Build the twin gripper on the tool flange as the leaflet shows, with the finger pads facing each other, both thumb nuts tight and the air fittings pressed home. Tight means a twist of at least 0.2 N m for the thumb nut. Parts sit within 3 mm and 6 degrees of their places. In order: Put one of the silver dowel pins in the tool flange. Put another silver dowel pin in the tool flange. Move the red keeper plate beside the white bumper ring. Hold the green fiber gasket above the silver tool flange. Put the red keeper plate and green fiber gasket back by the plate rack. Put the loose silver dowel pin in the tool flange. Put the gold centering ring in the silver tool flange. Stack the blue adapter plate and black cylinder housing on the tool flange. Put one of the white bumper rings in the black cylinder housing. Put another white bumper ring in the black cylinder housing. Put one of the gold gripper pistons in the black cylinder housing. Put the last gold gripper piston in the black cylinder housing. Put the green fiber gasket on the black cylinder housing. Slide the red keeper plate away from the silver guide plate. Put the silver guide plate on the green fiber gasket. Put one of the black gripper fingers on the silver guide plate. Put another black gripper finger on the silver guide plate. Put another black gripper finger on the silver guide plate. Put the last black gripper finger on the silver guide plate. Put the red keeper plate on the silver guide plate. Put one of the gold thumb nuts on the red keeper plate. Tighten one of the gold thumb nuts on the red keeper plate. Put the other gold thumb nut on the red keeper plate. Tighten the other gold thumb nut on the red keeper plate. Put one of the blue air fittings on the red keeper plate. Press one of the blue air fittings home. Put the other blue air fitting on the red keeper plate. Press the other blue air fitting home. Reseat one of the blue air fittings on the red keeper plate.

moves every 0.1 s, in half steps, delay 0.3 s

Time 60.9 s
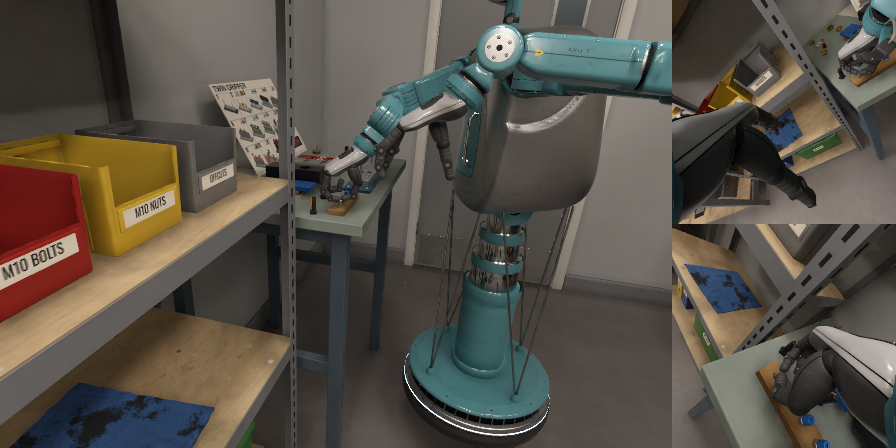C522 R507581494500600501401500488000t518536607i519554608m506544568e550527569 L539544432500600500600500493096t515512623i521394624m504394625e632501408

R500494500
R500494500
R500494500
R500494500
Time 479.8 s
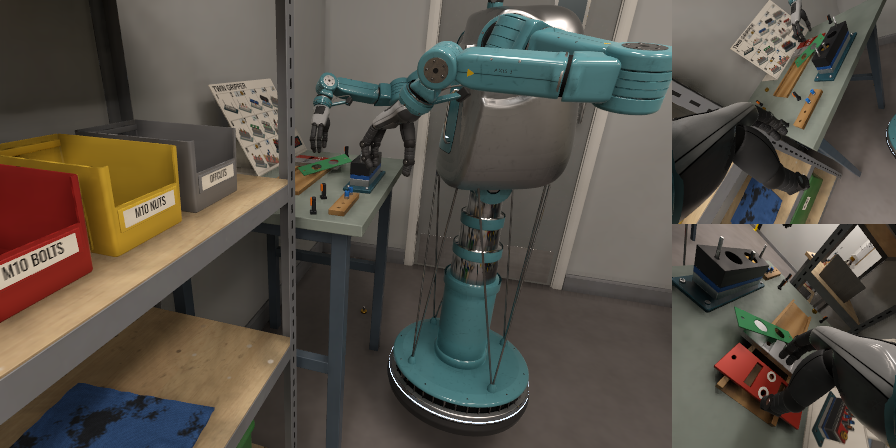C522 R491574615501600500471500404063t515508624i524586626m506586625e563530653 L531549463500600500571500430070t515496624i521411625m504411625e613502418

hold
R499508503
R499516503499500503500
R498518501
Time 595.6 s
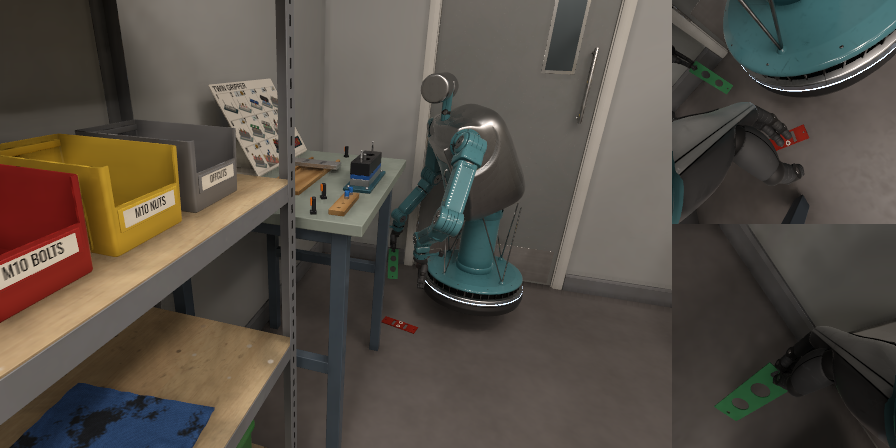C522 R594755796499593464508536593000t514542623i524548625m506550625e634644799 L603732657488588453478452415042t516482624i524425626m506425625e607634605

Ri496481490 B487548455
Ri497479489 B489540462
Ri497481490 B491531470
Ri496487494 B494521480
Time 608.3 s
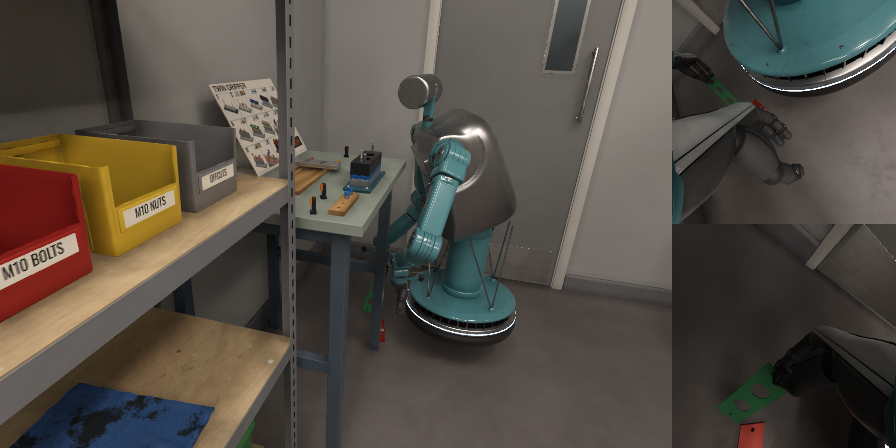C522 R564760718480593471553536577000t515542623i523548625m506549624e607651715 L572732606489588453479452415042t516482624i524425626m506425625e575634552

R507504505500474500500
R504506505500474500500
R504508503500474500500
R501508502500474500500
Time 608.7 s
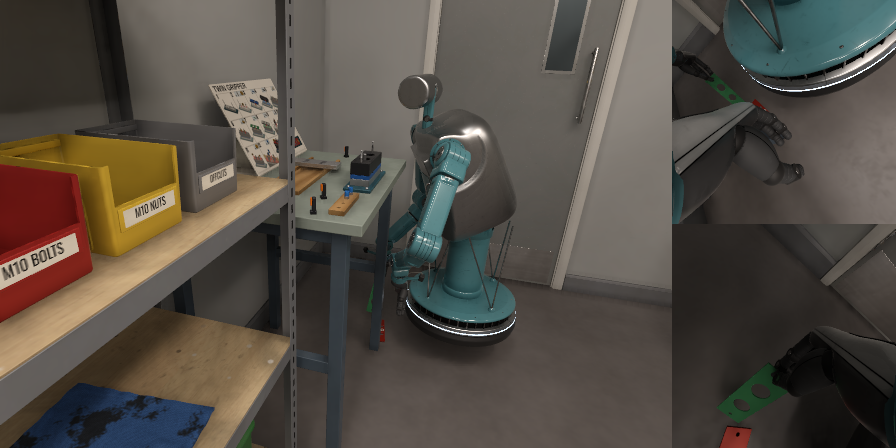C522 R565760719485593468539536585000t515542623i523548625m506549624e609651717 L572732606489588453479452415042t516482624i524425626m506425625e575634552

R499508503500472500500
R499508503500474500500
R500508500500480500500
R497508499500486500500
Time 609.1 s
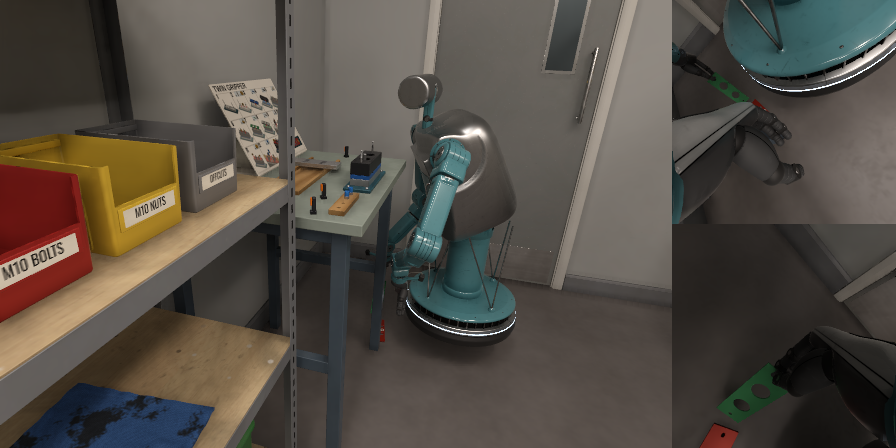C522 R566762719492593465521536591000t515542623i523548625m506549624e609650719 L572732606489588453479452415042t516482624i524425626m506425625e575634552

R499514498500492500500
R501520493
R499518489
R499512489
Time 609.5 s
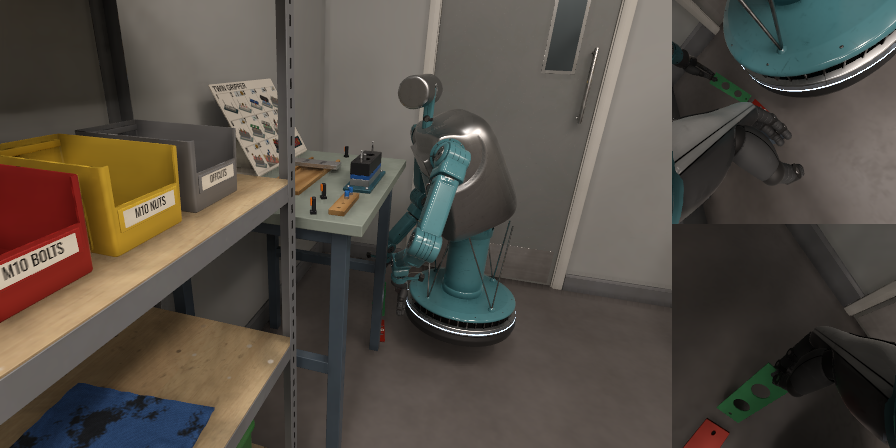C522 R566764719497594465507535593000t515542623i523548625m506549624e606651720 L572732606489588453479452415042t516482624i524425626m506425625e575634552

R499506489
R500502487
R498500487
R498500492
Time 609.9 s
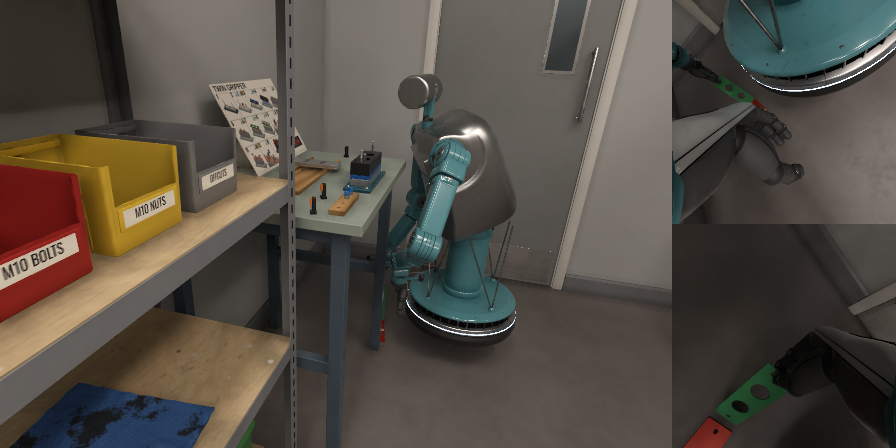C522 R566767717497593465507536593000t515542623i523548625m506549624e602651718 L572732606489588453479452415042t516482624i524425626m506425625e575634552

R502500495
R505500493500504500500
R511502490500506500500
R512502488500508500500
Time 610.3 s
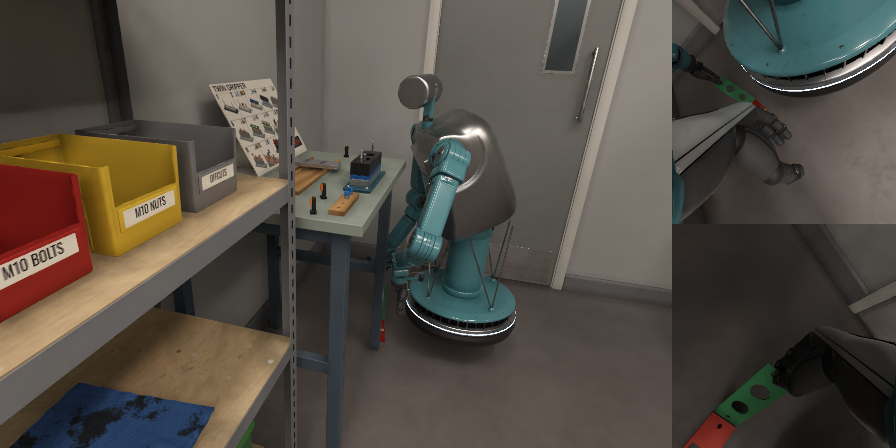C522 R566767715497593465507536593000t515542623i523548625m506549624e602651716 L572732606489588453479452415042t516482624i524425626m506425625e575634553

R512500488500508500500
R512500488502508499500
R512500488502508499500
R511500486500508500500
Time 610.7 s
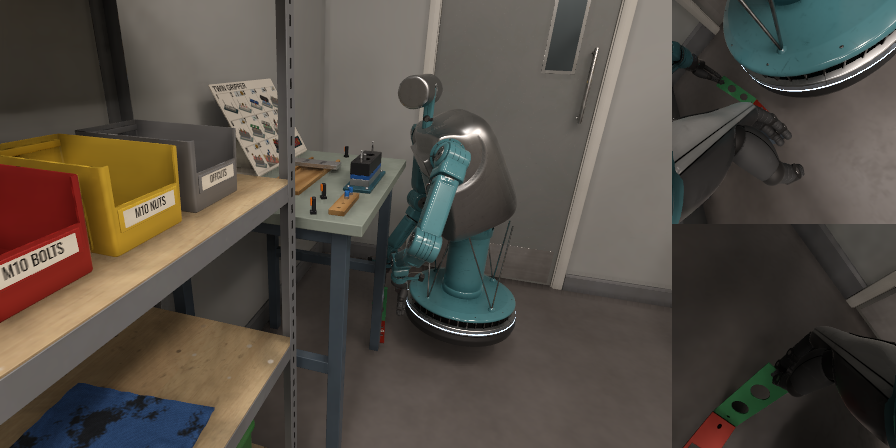C522 R568767713495593465512536593000t515542623i523548625m506549624e603651715 L572732606489588453479452415042t516482624i524425626m506425625e575634553

R511502486500508500500
R511502486500508500500
R509500487500508500500
R509500487500508500500
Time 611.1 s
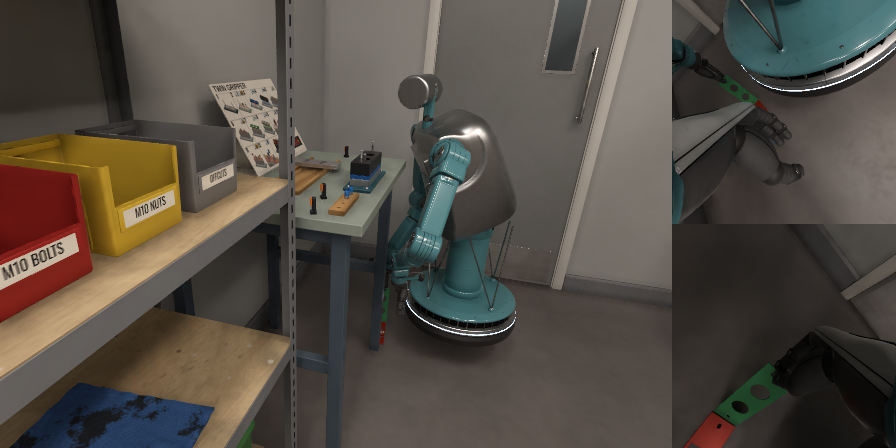C522 R570767710493594465517535592000t515542623i523548625m506549624e604651713 L572732606489588453479452415042t516482624i524425626m506425625e575634553

R508500489500506500500
R507500492500504500500t503524489i495484492
R504502494
hold
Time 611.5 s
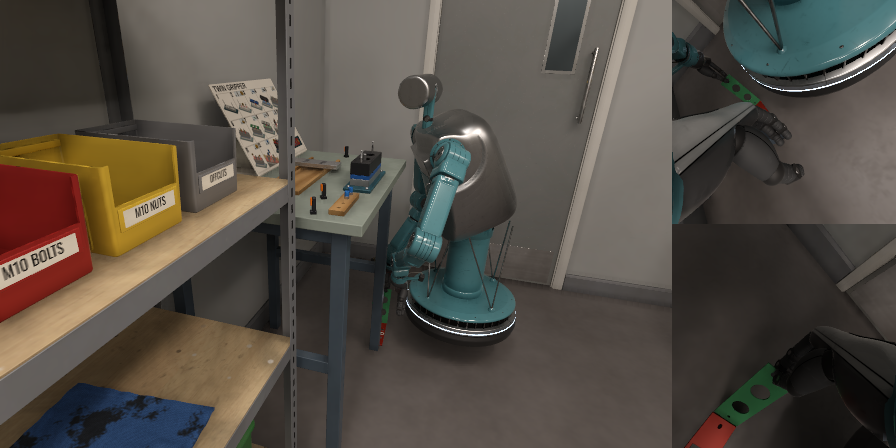C522 R572767707490593466523536591000t514542623i523548625m506549625e606651711 L572732606489588453479452415042t516482624i524425626m506425625e575634553

hold
R497498493504500498500
R497496488508500498500
R493492481508500498500e488500493
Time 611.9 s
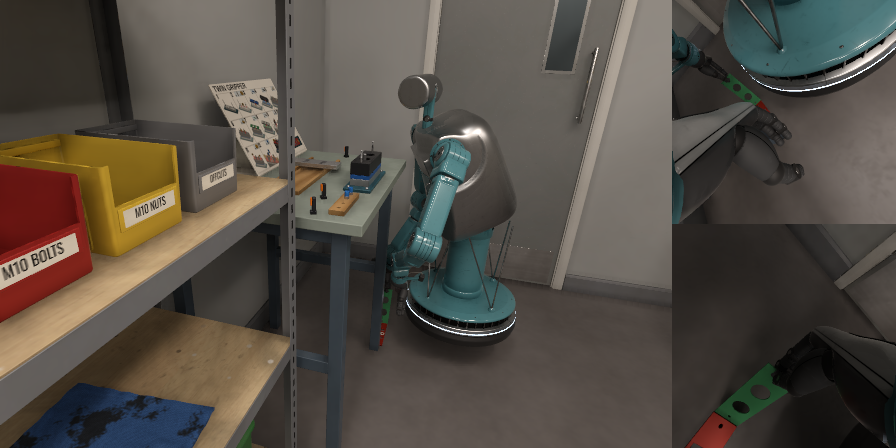C522 R573767707490594466524535590000t514542623i523548625m506549625e606651711 L572732606489588453479452415042t516482624i524425626m506425625e575634553

R491490476509500496500
R490490474509500496500e482502486
R490490469510500497500
R489490472510500497500e476500487
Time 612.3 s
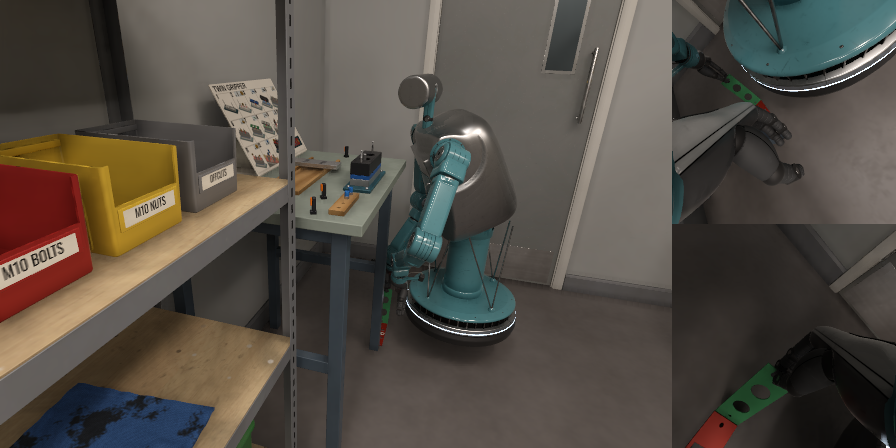C522 R572765705492595471524530592000t514542623i523548625m506549625e605651709 L572732606489588453479452415042t516482624i524425626m506425625e575634553

R489492472507500497500
R491496478505500497500
R491498478504500498500
R493500481e475498490
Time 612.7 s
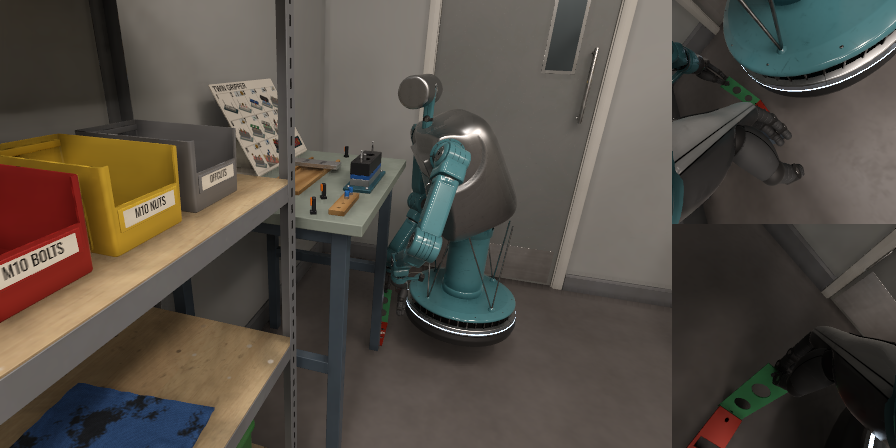C522 R570763699495598479525522594000t514542623i523548625m506549624e601651706 L572732606489588453479452415042t516482624i524425626m506425625e575634552

R493502486502500499500
R496506495498500501500
R498508501495500503500e498504514
R502512508493500503500
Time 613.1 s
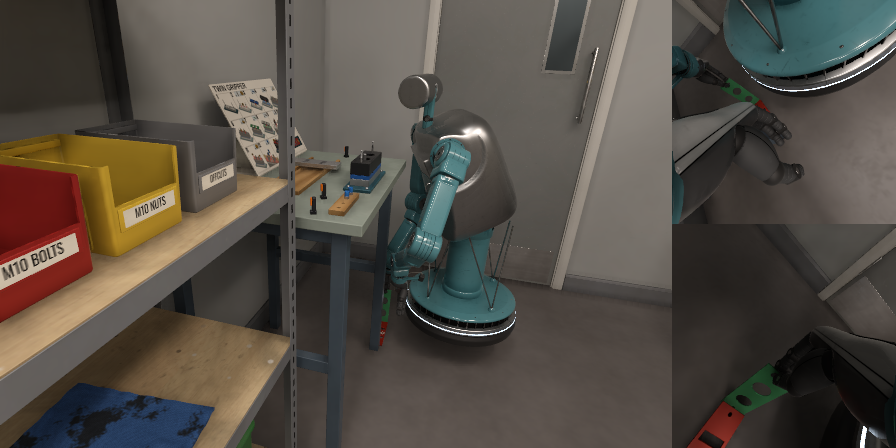C522 R570761696495598481526519595000t514542623i523548625m506549624e599651704 L572732606489588453479452415042t516482624i524425626m506425625e575634553

R502514514490500503500
R506516517487500504500
R506516522487498504500
R507516523487498504500
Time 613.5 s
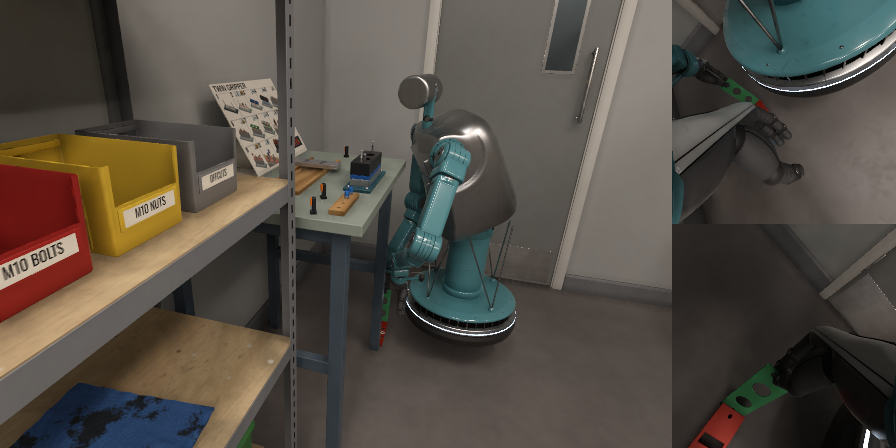C522 R570762698494598479526522594000t514542623i523548625m506549624e599651707 L572732606489588453479452415042t516482624i524425626m506425625e575634553

R508518525487500504500
R508520525487500504500
R507518523487500504500
R506518522488500503500
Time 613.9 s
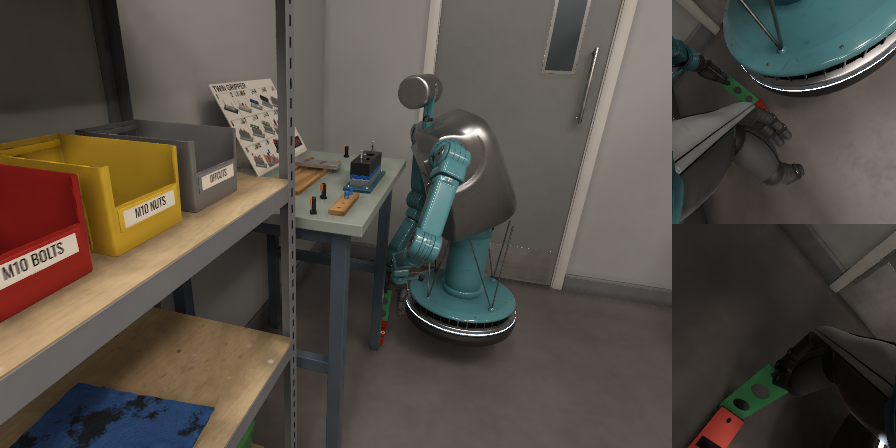C522 R572766703491594468524533591000t514541623i523548625m506548624e603651714 L572732606489588453479452415042t516482624i524425626m506425625e575634552

R508518521488500503500
R505514520491500504500
R505512515493500503500
R503512512492500502500
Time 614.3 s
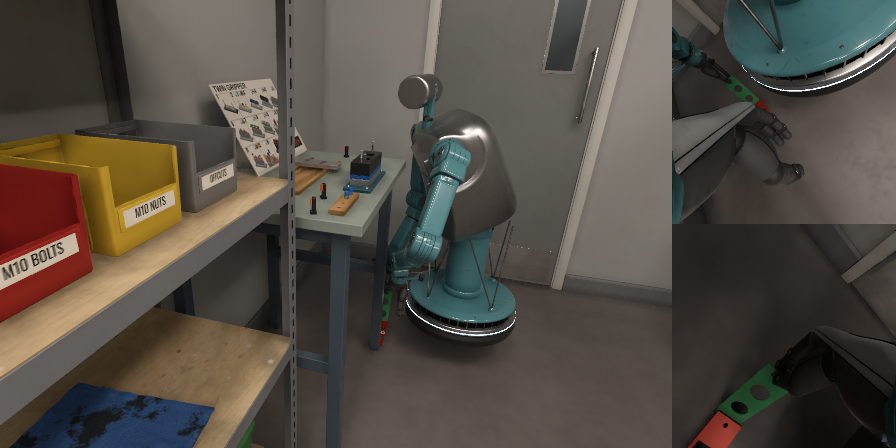C522 R573770707488590459523543587000t514541623i523548625m506548624e602651717 L572732606489588453479452415042t516482624i524425626m506425625e575634552

R502508508494500501500t503525488i495484492m499485490
R502504504
R501502502
hold
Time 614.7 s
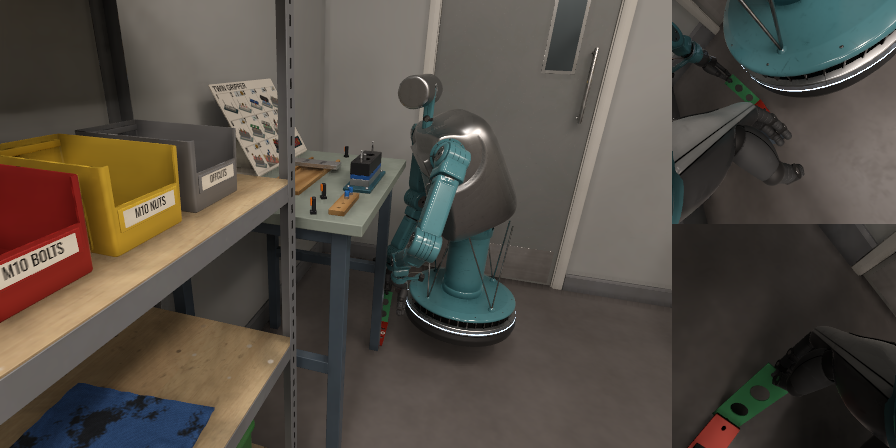C522 R574772710486588454522548585000t514541623i523548625m506549624e600651718 L572732606489588453479452415042t516482624i524425626m506425625e575634552

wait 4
R501500497
hold
hold
hold
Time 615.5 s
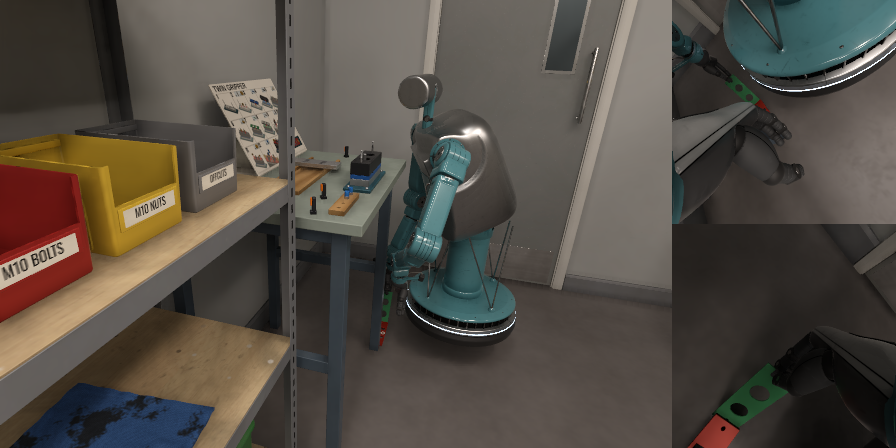C522 R574772710486587453523549584000t515541623i524548625m506549624e600651718 L572732606489588453479452415042t516482624i524425626m506425625e575634552

R500498491495502503500
R501496484488504503500
R502498486488502503500
R499500489490500503500
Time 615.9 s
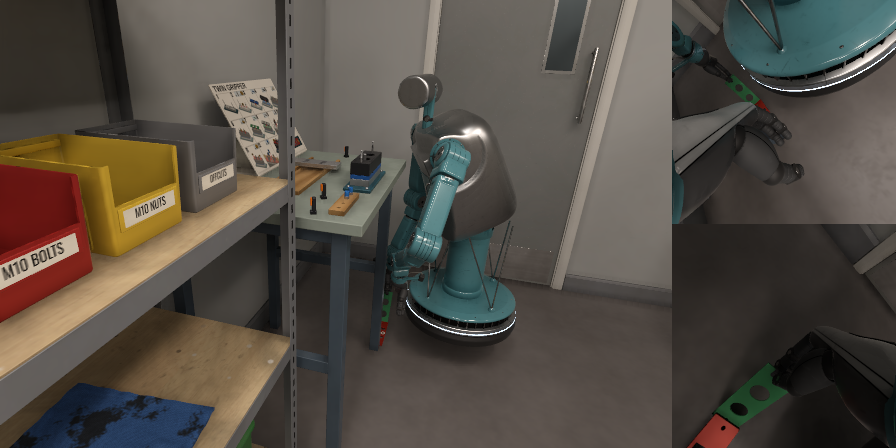C522 R574772710486587453523549584000t515541623i524548625m506549624e600651718 L572732606489588453479452415042t516482624i524425626m506425625e575634553

R498500487492500502500
R498498486495500503500
R496498482495500503500
R495498480
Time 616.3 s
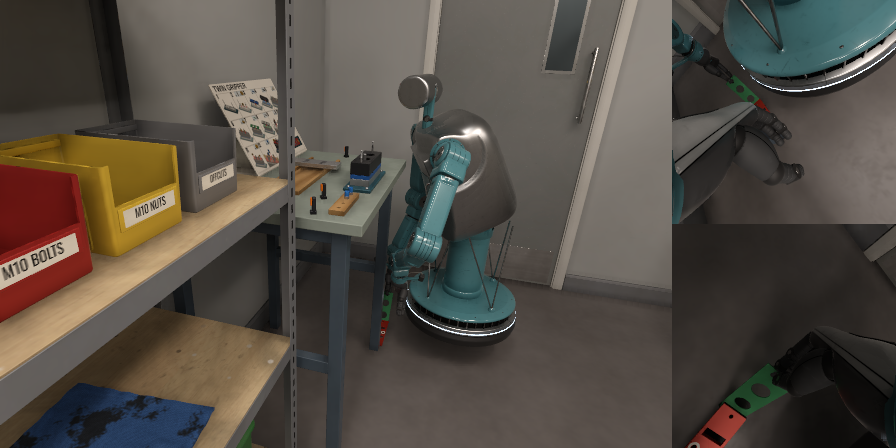C522 R574771706484582446523557579000t515541623i524548625m506548624e602651720 L572732606489588453479452415042t516482624i524425626m506425625e575634552

R495498480496500502500
R496498482
R497500484t504526487
R497500484497500499500
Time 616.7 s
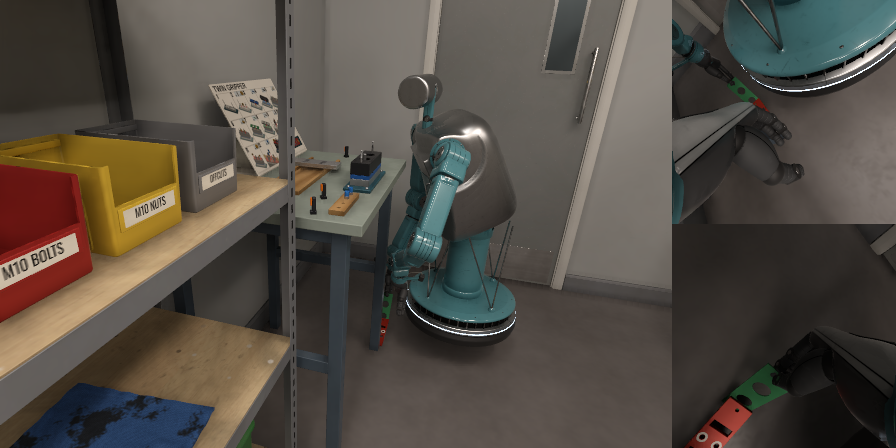C522 R573771703483581444522559578000t515541623i524548625m506548624e602651719 L572732606489588453479452415042t516482624i524425626m506425625e575634552

R496500482
R497500484498500501500e492500497
R498494487
R498490492502500499500
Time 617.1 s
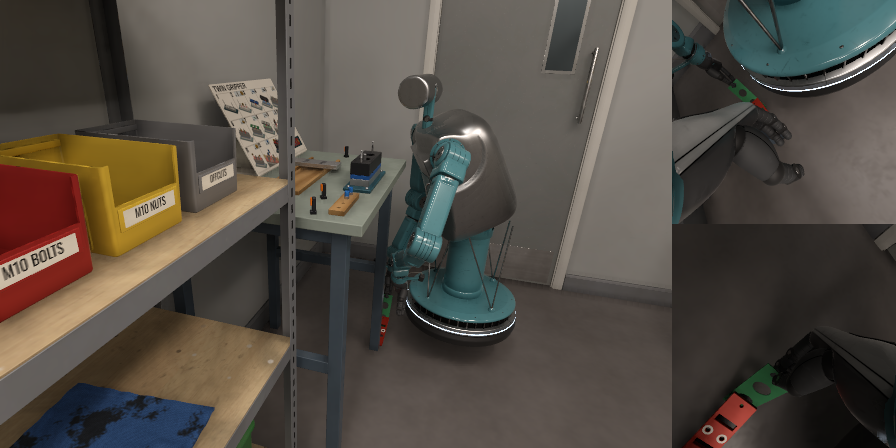C522 R572771699483580442522560577000t515541623i524548625m506548624e602651717 L572732606489588453479452415042t516482624i524425626m506425625e575634552

R498488492
R497486493
R497486495
R499486494498500501500
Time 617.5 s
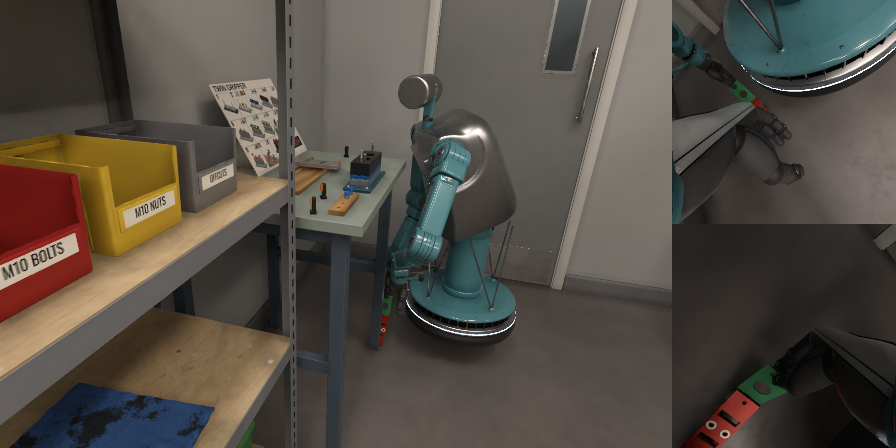C522 R572769696483580443522560577000t515541623i524548625m506548624e602651717 L572732606489588453479452415042t516482624i524425626m506425625e575634552

R497488495496500502500
R500492496
R497492495496500502500
R498492496
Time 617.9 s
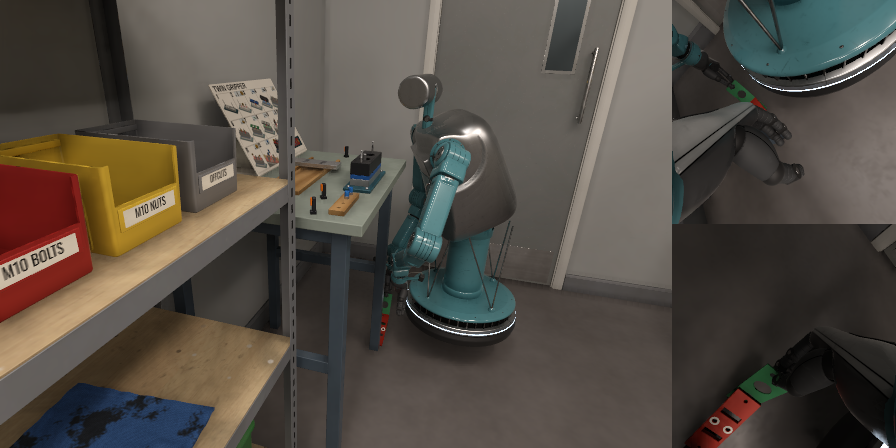C522 R571766695482580443522560577000t515541623i524548625m506548624e606651719 L572732606489588453479452415042t516482624i524425626m506425625e575634553

R499492498m499486491
R501494497498500501500
hold
hold
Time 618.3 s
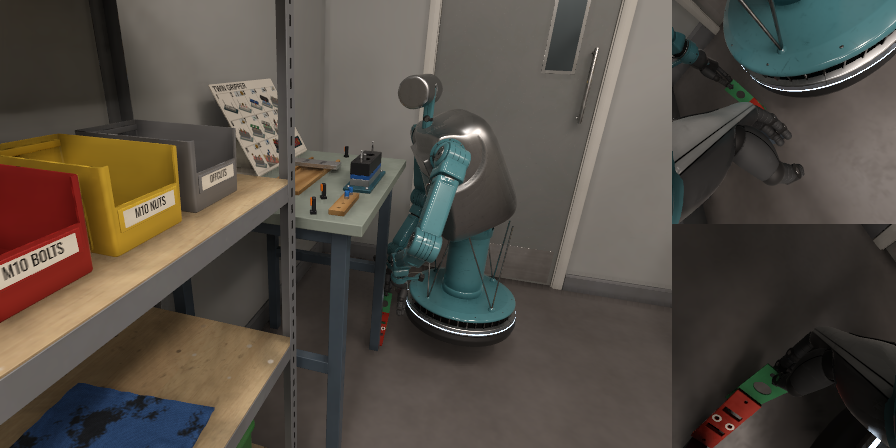C522 R571765694482579441522561576000t515541623i524547625m506548624e608650721 L572732606489588453479452415042t516482624i524425626m506425625e575634553

hold
R500496500494498501500m499487492
R500494500492498502500
R501492497492500502500
R501492497490500503500
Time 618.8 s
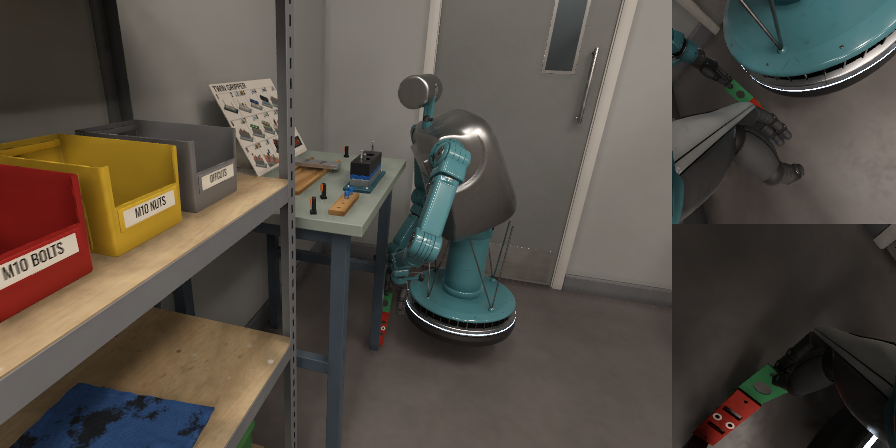C522 R571764694481578441521562575000t515541623i524547625m506548624e609650721 L572732606489588453479452415042t516482624i524425626m506425625e575634553

R502494499483500506500
R503498501473500509500
R504500503470500508500
R503502505475500508500
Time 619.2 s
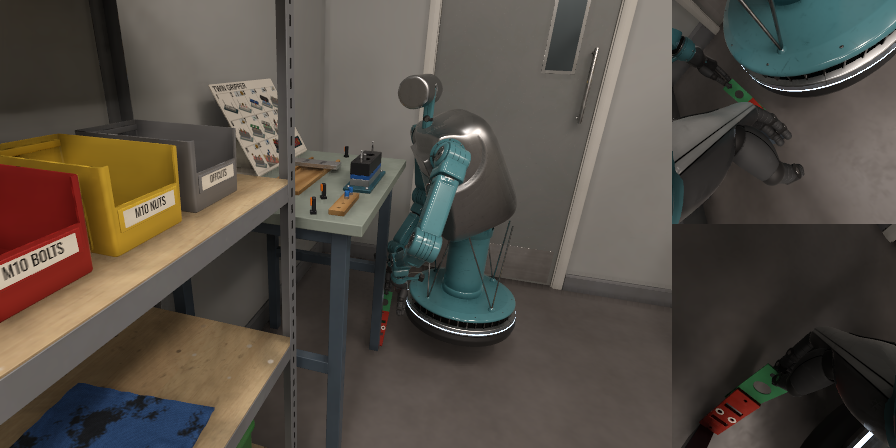C522 R571762693481574436520567572000t515541623i524547625m506548624e610650724 L572732606489588453479452415042t516482624i524425626m506425625e575634553

R500502500478498506500
R499502503482500504500e457498525
R498500505488502503500
R499500503493500503500
